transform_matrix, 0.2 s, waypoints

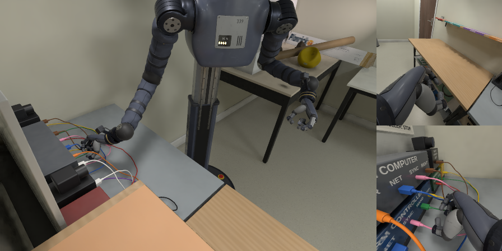R 169 -607 77, 31 -59 -74, -83 -55 8, 10, tips 18 29 106, 17 65 108, 6 44 74, -10 40 66, -21 39 59. L 336 240 269, 19 -74 -64, -97 -25 0, 11, tips 18 -29 107, 17 -65 108, 6 -43 74, -10 -40 66, -21 -39 59. Base. Camera 952 -365 786, -78 21 -59, 22 97 6
right matrix: 0.454 -0.834 0.314 0.169 -0.595 -0.547 -0.589 -0.607 0.663 0.081 -0.744 0.077; gripper: 0.010; thumb: 0.018 0.029 0.106; index: 0.017 0.065 0.108; middle: 0.006 0.044 0.074; ring: -0.010 0.040 0.066; little: -0.021 0.039 0.059
left matrix: 0.156 -0.969 0.190 0.336 -0.625 -0.246 -0.741 0.240 0.765 -0.003 -0.644 0.269; gripper: 0.011; thumb: 0.018 -0.029 0.107; index: 0.017 -0.065 0.108; middle: 0.006 -0.043 0.074; ring: -0.010 -0.040 0.066; little: -0.021 -0.039 0.059
base: 0.000 0.000 0.000

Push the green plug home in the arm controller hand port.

right matrix: 0.455 -0.829 0.324 0.169 -0.586 -0.553 -0.592 -0.601 0.670 0.079 -0.738 0.077; thumb: 0.018 0.028 0.106
left matrix: 0.161 -0.969 0.187 0.335 -0.628 -0.246 -0.738 0.241 0.761 0.001 -0.648 0.269; gripper: 0.012; index: 0.017 -0.066 0.108; middle: 0.006 -0.044 0.074; ring: -0.010 -0.040 0.065
